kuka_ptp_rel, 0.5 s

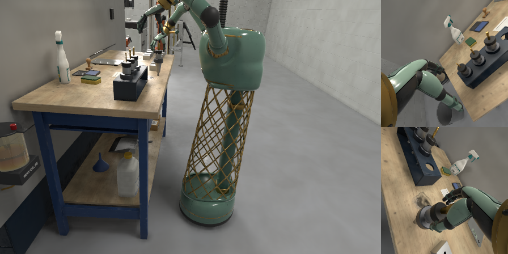R joints 144 0 -45 103 74 -61 -112, 406 -290 1070, 0 0 -100, 87 50 -1, 59, tips 13 3 105, 18 75 106, 3 75 105. L joints 156 54 65 101 105 86 -137, 385 221 1228, 0 0 -100, -100 0 0, 81, tips 13 10 103, 18 -89 104, 3 -89 105. Torso joints 741. Camera 232 1368 1334, -4 -90 -44, -100 1 8

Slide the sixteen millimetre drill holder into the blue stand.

R: PTP_REL {A1 -0.90, A2 0.79, A3 0.36, A4 -0.39, A5 0.54, A6 0.54, A7 -0.79}
R: GRIP(51.2)
R: SET_thumb({thumb_x -0.1, thumb_y 3.9, thumb_z 0.0})
R: SET_index({index_x 0.1, index_y -3.7, index_z 0.0})
R: SET_middle({middle_x 0.0, middle_y -4.5, middle_z 0.0})
L: PTP_REL {A1 -0.06, A2 0.08, A3 -0.05, A4 0.17, A5 -0.09, A6 -0.11, A7 0.09}
